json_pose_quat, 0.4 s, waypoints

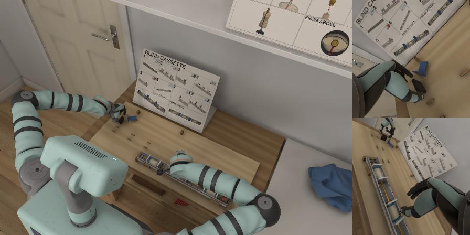R 441 -80 128, 0 0 -100, 90 43 0, 30, tips 13 18 104, 18 60 105, 4 61 105. L 569 327 52, -1 0 -100, -100 -2 1, 29, tips 13 -11 105, 13 -68 105, 5 -36 62. Base. Camera -39 -340 1128, 54 31 -78, 50 -87 0
{"right": {"position": [0.441, -0.080, 0.128], "rotation": [0.001, 0.535, 0.845, 0.001], "gripper": 0.030, "thumb": [0.013, 0.018, 0.104], "index": [0.018, 0.060, 0.105], "middle": [0.004, 0.061, 0.105]}, "left": {"position": [0.569, 0.327, 0.052], "rotation": [0.001, 0.714, -0.701, -0.003], "gripper": 0.029, "thumb": [0.013, -0.011, 0.105], "index": [0.013, -0.068, 0.105], "middle": [0.005, -0.036, 0.062]}, "base": [0.000, 0.000, 0.000]}

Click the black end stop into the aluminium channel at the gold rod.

{"right": {"thumb": [0.013, 0.019, 0.105]}, "left": {"position": [0.568, 0.327, 0.050], "gripper": 0.020, "thumb": [0.013, -0.019, 0.105], "index": [0.013, -0.060, 0.105], "middle": [0.005, -0.037, 0.063]}}
